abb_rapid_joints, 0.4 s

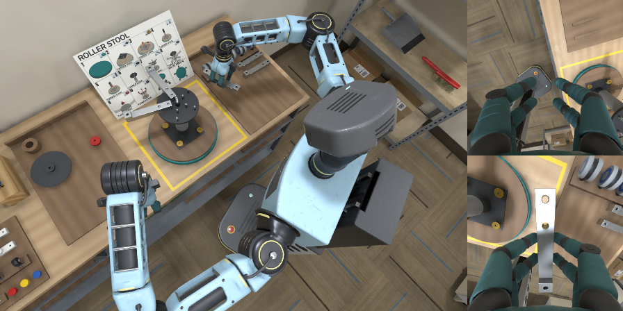R joints 93 58 -93 102 -89 89 -45, 482 -263 1000, 0 0 -100, -2 -100 0, 17, tips 19 -16 131, 19 17 132, -19 17 131, -19 -16 131. L joints 104 68 -82 118 -75 106 15, 397 269 1127, 0 -1 -100, 80 -60 0, 26, tips 18 21 131, 19 -21 131, -19 -21 131, -19 21 131. Torso joints 732. Base. Camera 177 303 1861, 11 -34 -93, -86 -51 9
T_ROB_R: MoveAbsJ [92.8,57.6,-93.2,101.5,-88.9,88.9,-45.0], vmax, fine, tool0;
T_ROB_R: g_MoveTo 17.2;
T_ROB_R: Set_thumb [18.6,-16.0,130.7];
T_ROB_R: Set_index [18.6,17.4,131.6];
T_ROB_R: Set_middle [-18.6,17.3,130.8];
T_ROB_R: Set_ring [-18.6,-16.4,130.7];
T_ROB_L: MoveAbsJ [104.5,68.4,-82.0,117.5,-74.8,105.9,14.8], vmax, fine, tool0;
T_ROB_L: g_MoveTo 25.8;
T_ROB_L: Set_thumb [18.2,21.3,130.7];
T_ROB_L: Set_index [18.6,-20.6,130.7];
T_ROB_L: Set_middle [-18.6,-20.7,130.9];
T_ROB_L: Set_ring [-18.6,20.7,130.7];
Set_torso [731.7];
Set_base [0.0,0.0,0.0];

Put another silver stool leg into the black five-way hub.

T_ROB_R: MoveAbsJ [99.7,45.5,-89.5,90.9,-83.1,97.5,-91.5], vmax, fine, tool0;
T_ROB_R: g_MoveTo 2.3;
T_ROB_R: Set_thumb [18.6,4.9,120.6];
T_ROB_R: Set_index [18.6,-16.1,112.9];
T_ROB_R: Set_middle [-18.6,-13.1,114.2];
T_ROB_R: Set_ring [-18.6,14.5,113.3];
T_ROB_L: MoveAbsJ [104.5,68.5,-81.9,117.6,-74.7,106.0,14.7], vmax, fine, tool0;
T_ROB_L: g_MoveTo 26.3;
T_ROB_L: Set_index [18.6,-21.0,130.3];
T_ROB_L: Set_middle [-18.6,-20.7,130.2];
T_ROB_L: Set_ring [-18.6,20.5,130.4];
